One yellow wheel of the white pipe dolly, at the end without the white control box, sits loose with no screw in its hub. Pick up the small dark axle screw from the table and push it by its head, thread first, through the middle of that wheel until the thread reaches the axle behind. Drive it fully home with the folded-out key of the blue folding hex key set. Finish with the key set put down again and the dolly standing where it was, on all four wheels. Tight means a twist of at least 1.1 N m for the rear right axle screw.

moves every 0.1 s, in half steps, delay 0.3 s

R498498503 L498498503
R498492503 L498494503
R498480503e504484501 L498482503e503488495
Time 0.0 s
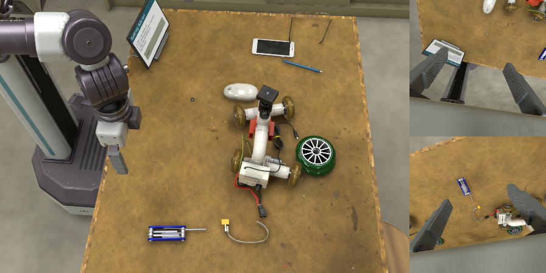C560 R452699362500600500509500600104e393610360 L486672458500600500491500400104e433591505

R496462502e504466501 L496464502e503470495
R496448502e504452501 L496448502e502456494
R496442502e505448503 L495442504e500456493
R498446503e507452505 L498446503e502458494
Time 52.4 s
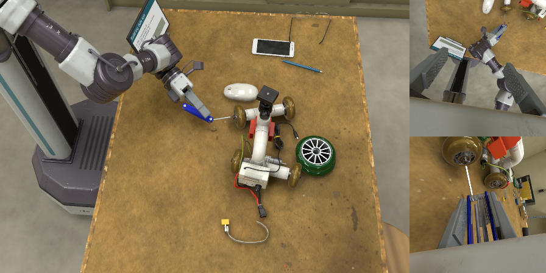C560 R496760418565537434508410457036e435698409 L486652458500600500491500400104e433571505

R503496502
R504496501
R504498501
R503498499
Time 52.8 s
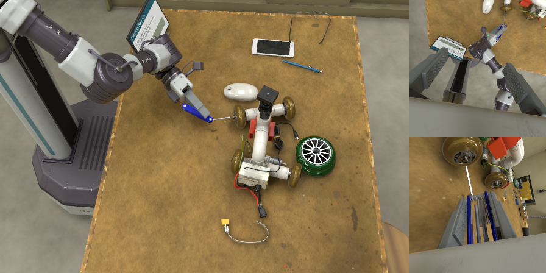C560 R496760418565537434508410457036e435698409 L486652458500600500491500400104e432571505

R502496501
R501496503
R502496504
hold
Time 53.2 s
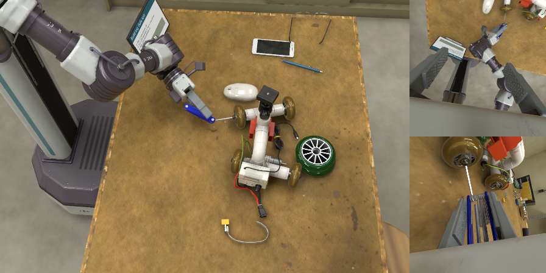C560 R498760417565537434508410457036e436697409 L486652458500600500491500400104e432571505

hold
hold
hold
hold
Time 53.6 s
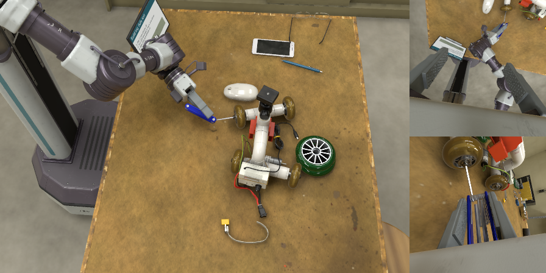C560 R498760418565538434508410457036e436696410 L486652458500600500491500400104e432571505

R499498502507500500500
R499498502518500502500
R500498500530500506500
R499498497542500506500
R499500497550500508500
R499500497555500511500
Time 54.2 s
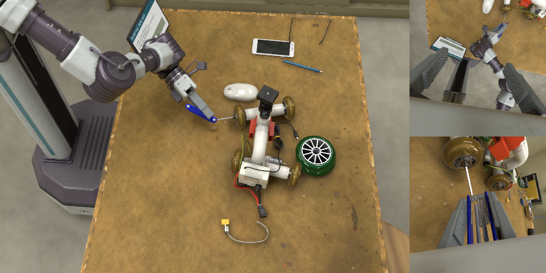C560 R498761418565544438509414450036e437695408 L486652458500600500491500400104e432571505

R498500499557500512500
R497500498557502512500
R496502499558500511500
R497502501558500511500
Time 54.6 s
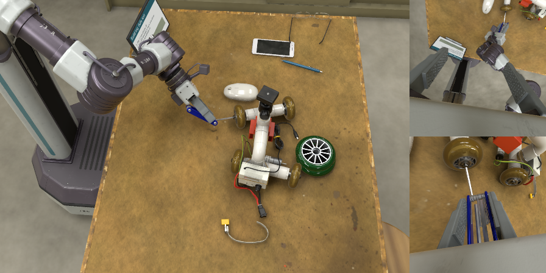C560 R499761417561566457514437423036e438685394 L486652458500600500491500400104e432571505

R496500502558498511500
R499500502559500509500
R499500502559500509500
R499502502559500509500
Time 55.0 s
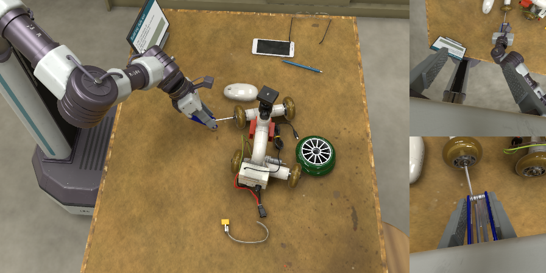C560 R499762416555582487516473405036e434672377 L486652458500600500491500400104e433571505

R499502502558500511500
R499502502558500511500
R499500502558500511500
R498500503559500509500
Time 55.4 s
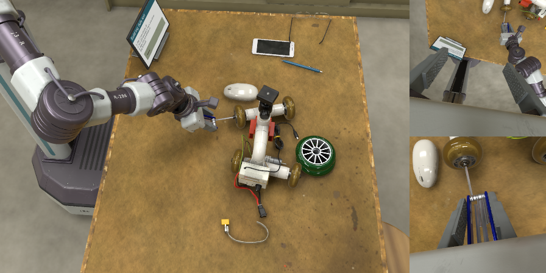C560 R499763417550584521517514403036e424669366 L486652458500600500491500400104e433571505

R498502503556500509500
R498502503556500509500
R498500503554502510500
R497500505548502508500
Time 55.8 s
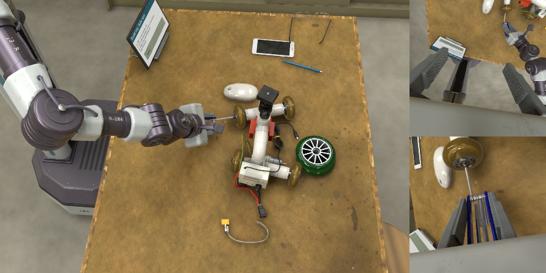C560 R499764417544572554515553417036e419672364 L486652458500600500491500400104e433571505

R497500505537500506500
R495498504525500505500
R492498502
R489496502500500500500
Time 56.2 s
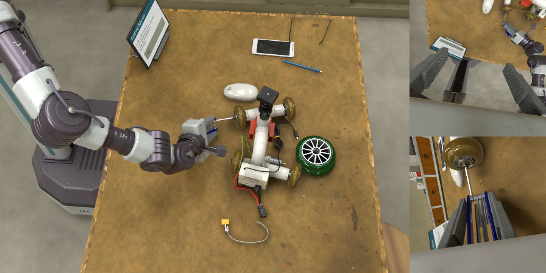C560 R499764417540551576511580441036e419681370 L486652458500600500491500400104e433571505

R486496500496500499500
R486496500493500500500
R488498499482500498500
R492496502466500494500
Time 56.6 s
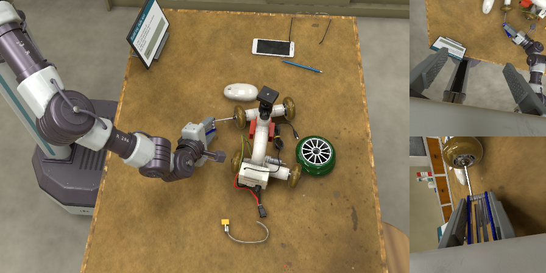C560 R498764417539546580510584447036e420684373 L486652458500600500491500400104e432571505

R494494501442500489500
R496490499424500487500
R496490499414500485500
R497490498408500483500
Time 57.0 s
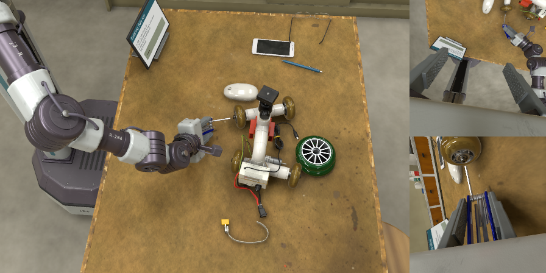C560 R496764417541558570512573433036e417680368 L486652458500600500491500400104e433571505

R498492499403500482500
R499490502400500483500
R499492502399500485500
R501490503396500482500
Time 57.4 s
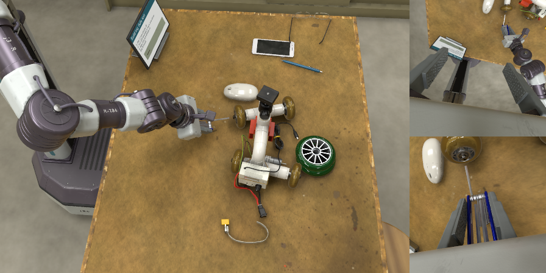C560 R495763416549583526517521404036e418670363 L486652458500600500491500400104e433571505

R504486508398500479500e552612651
R501486513403500480500e509636654
R495494511412502484500e490614639
R492498509431502487500
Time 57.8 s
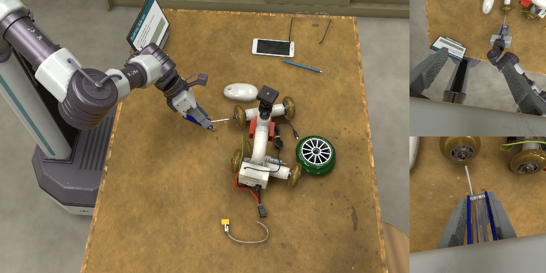C560 R496762416559575469516451414036e433675379 L486652458500600500491500400104e433571505

R495498507457502492500
R495500504478500497500
hold
hold
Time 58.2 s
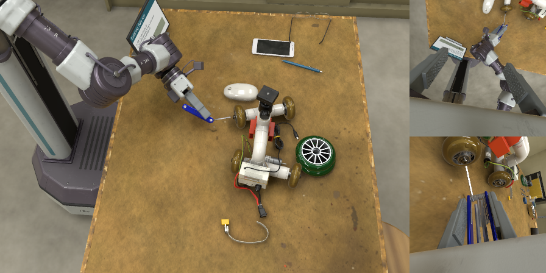C560 R496760417565541436508413452036e434696404 L486652458500600500491500400104e432571505

hold
R501496503
R503496502500502500500
R506496502
R504498501
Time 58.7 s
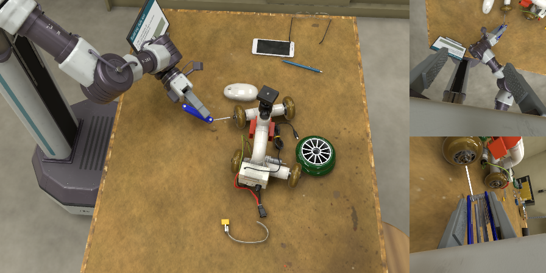C560 R496760418566537434508410457036e435698409 L486652458500600500491500400104e432571505

R503496502
R501496503
R501496503
R502498504
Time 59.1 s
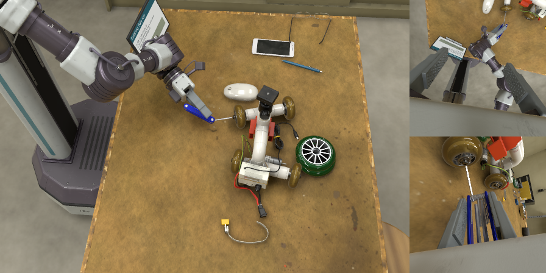C560 R497760418565537434508410457036e436697410 L486652458500600500491500400104e432571505

hold
hold
hold
R499496502
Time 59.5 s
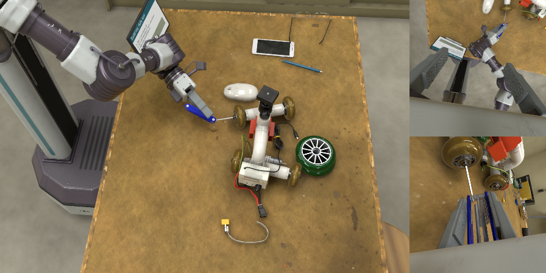C560 R498760418565537434508410457036e436697410 L486652458500600500491500400104e432571505

hold
hold
R496496502
R494496501
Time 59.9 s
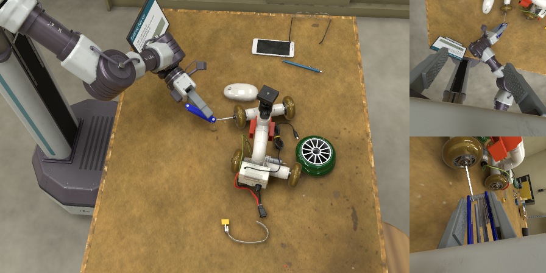C560 R498760418565537434508410457036e436697410 L486652458500600500491500400104e433571505

R490498500
R487498501
R490496500
hold
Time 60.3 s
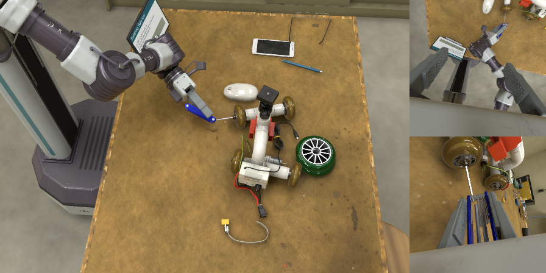C560 R498760418565537434508410457036e436697410 L486652458500600500491500400104e432571505

R497496501
hold
hold
R499496504
hold
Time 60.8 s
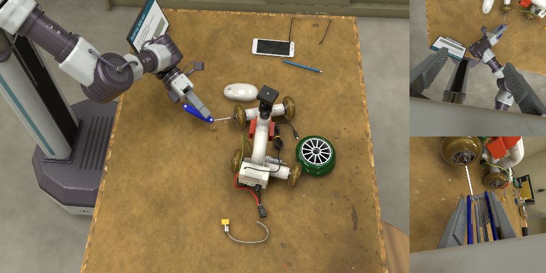C560 R496760417565537434508410457036e435698409 L486652458500600500491500400104e432571505

R502496504
hold
R503496502
R502498504500498500500
R502496504
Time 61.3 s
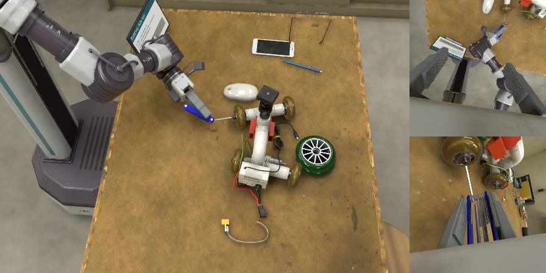C560 R497760418565537434508410457036e435698409 L486652458500600500491500400104e432571505

R502498504
hold
hold
hold
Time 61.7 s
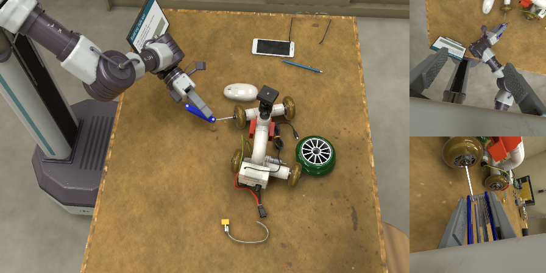C560 R498760418565537434508410457036e436697410 L486652458500600500491500400104e432571505

hold
hold
R499496502509500501500
R500496500518500502500
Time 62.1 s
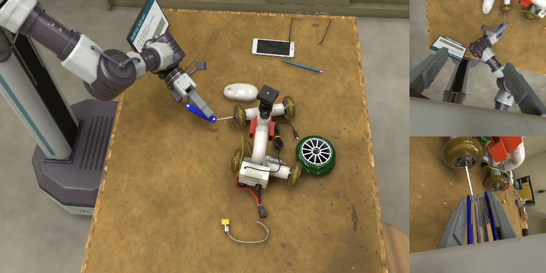C560 R498760418565537434508410457036e437696410 L486652458500600500491500400104e432571505

R501498498530500506500
R499498497542500506500
R499498497550502508500
R499500497555502511500
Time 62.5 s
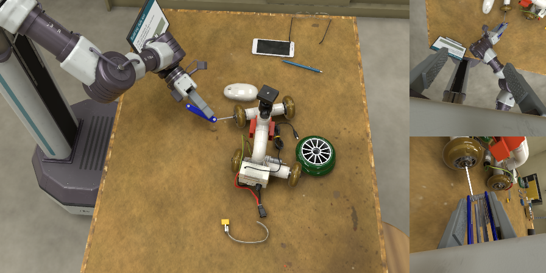C560 R499760418565544438510414450036e437695408 L486652458500600500491500400104e432571505

R499500497558500511500
R497500498558500511500
R497500501558500511500
R496500502558500511500
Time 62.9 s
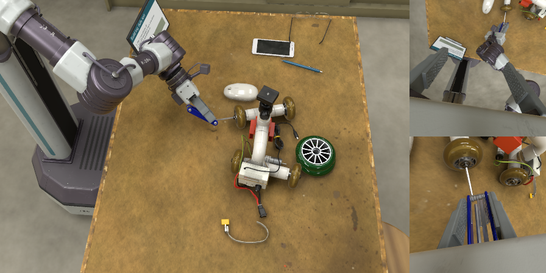C560 R499761417561566457514438423036e438686394 L486652458500600500491500400104e432571505

R498500503558498511500
R499500502558498511500
R499500502558500511500
R499502502559502509500
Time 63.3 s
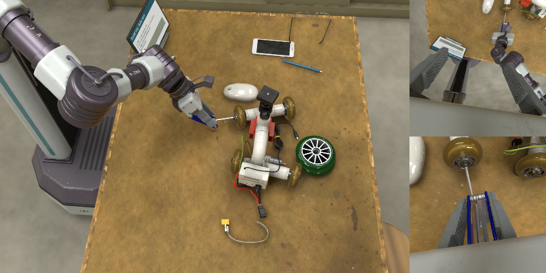C560 R499762417555582487517474405036e434672377 L486652458500600500491500400104e432571505

R499502502559502509500
R500502500556500509500
R499502502556500509500
R499502502556500509500
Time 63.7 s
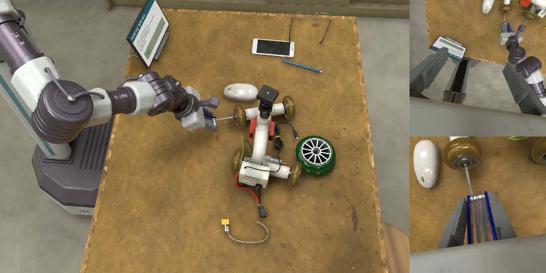C560 R499763417549584522517515403036e424669366 L486652458500600500491500400104e432571505

R497502501556502509500
R499500502556502509500
R498500503554502510500
R497500505549500509500
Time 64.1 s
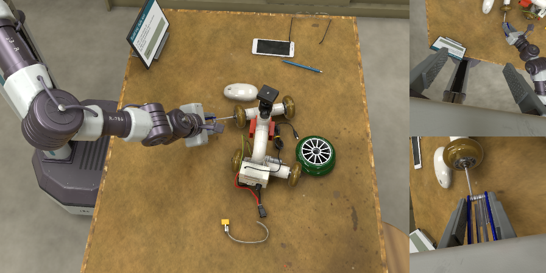C560 R499763417544572554515553417036e419672364 L486652458500600500491500400104e432571505

R497500505537500506500
R495498507524500504500
R492496504
R489496502
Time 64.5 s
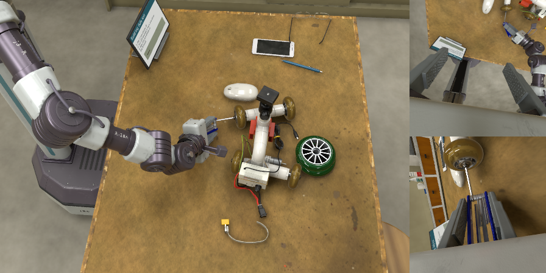C560 R499764417540551576510580441036e420681370 L486652458500600500491500400104e432571505

R486496500496500499500
R486496500494500498500
R487496498481500496500
R490496500467500495500
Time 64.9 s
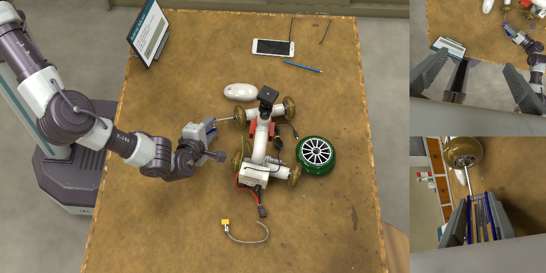C560 R498764417539546580509584447036e420684373 L486652458500600500491500400104e432571506

R496494499444500491500
R497492501424500487500
R496490499412498484500
R496490499408498483500
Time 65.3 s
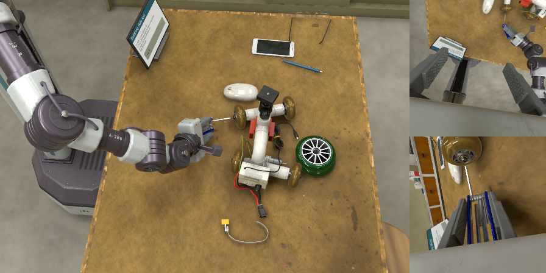C560 R496764417541558571511574433036e417680367 L486652458500600500491500400104e432571505

R497492501405500484500e556484531
R499490502402502484500e579502561
R499490502400502483500e593526595
R501490503397500481500e581570626
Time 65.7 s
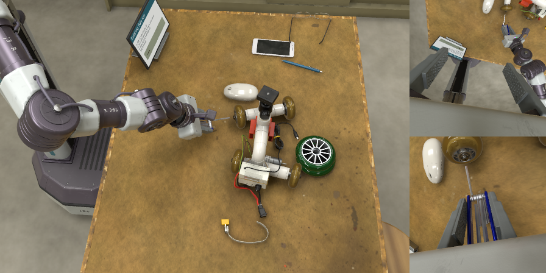C560 R496763416549583526518520404036e418670363 L486652458500600500491500400104e432571505

R503488507395500480500e546622650
R501490513401500481500e508638655
R494494513412502484500
R492496512434502487500
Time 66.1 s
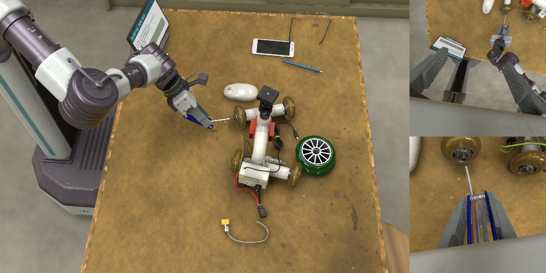C560 R496761416559575469516452414036e434675379 L486652458500600500491500400104e433571505

R494498508455500491500
hold
hold
R497498501500502500500
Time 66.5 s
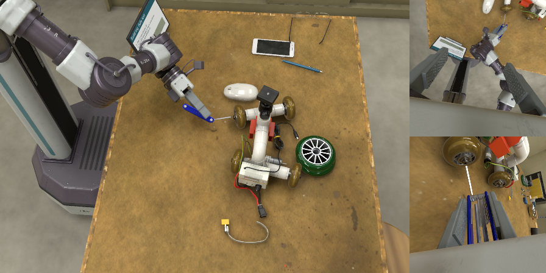C560 R496760418565542437509413452036e434696404 L486652458500600500491500400104e432571505

hold
hold
R499496502
R503498499500498500500
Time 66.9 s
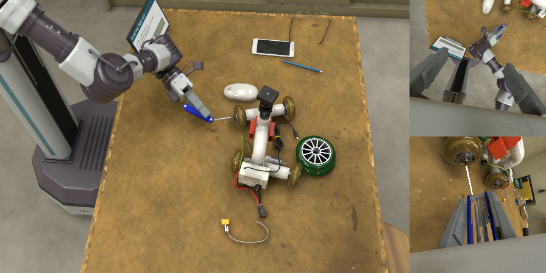C560 R496760418565538434508410457036e435698409 L486652458500600500491500400104e432571505

R506498499
R504496501
R502496501
R501496503
R502498504
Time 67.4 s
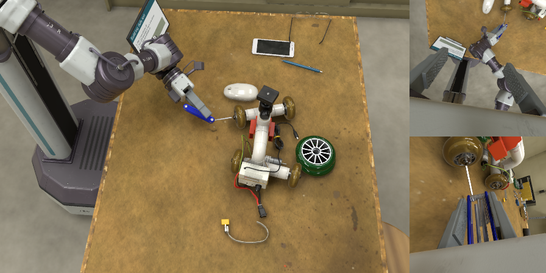C560 R497760418566537435508410457036e436697409 L486652458500600500491500400104e432571505

R502496504
R501496503
hold
R499496502498500499500
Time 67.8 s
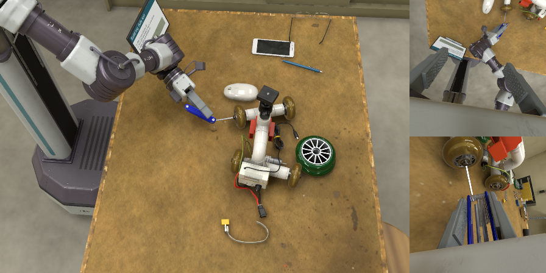C560 R498760418566538435508410456036e436696409 L486652458500600500491500400104e432571505

hold
hold
hold
hold
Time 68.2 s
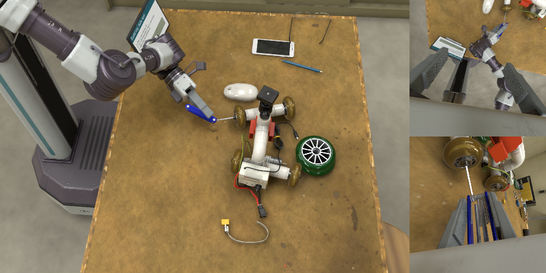C560 R498760418566537435508410457036e437696410 L486652458500600500491500400104e432571505

R498496503507500500500
R499498502518500502500
R500498500533500505500
R499498497542500506500
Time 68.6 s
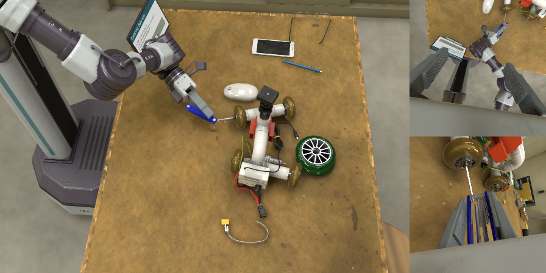C560 R499760418566537435508410457036e437696410 L486652458500600500491500400104e432571505

R501498496549500509500
R499500494554500510500
R498500496558502511500
R496500499560500512500
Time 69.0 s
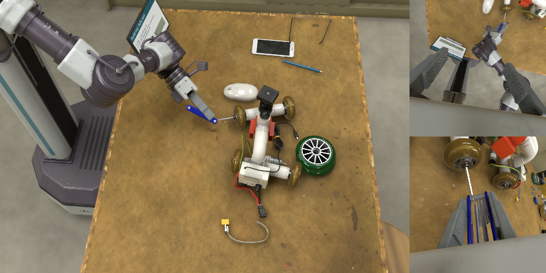C560 R499761417564554446511423437036e437692402 L486652458500600500491500400104e432571505

R496500502557500512500
R496502502557500512500
R497502501558500511500
R498500499559498509500
